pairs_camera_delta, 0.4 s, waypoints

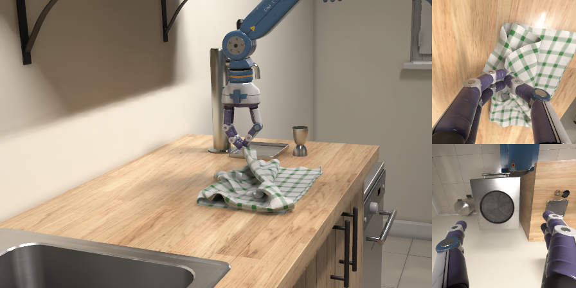R 375 -466 1904, 4 97 23, -40 23 -89, 126, tips 0 -75 146, 12 74 147, -12 74 147. L 64 -6 1465, 4 97 24, 95 4 -31, 0, tips 0 8 145, 12 -4 147, -12 -4 147. Camera 1340, -4 -97 -23

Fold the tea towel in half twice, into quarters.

R: position x=-1 y=+0 z=+1 rotation rx=+0.0 ry=+0.0 rz=+0.1 | L: position x=+21 y=+22 z=+21 rotation rx=-0.1 ry=+1.3 rz=+0.5 thumb thumb_x=+0 thumb_y=-17 thumb_z=-9 index index_x=+0 index_y=+15 index_z=-7 middle middle_x=+0 middle_y=+14 middle_z=-7
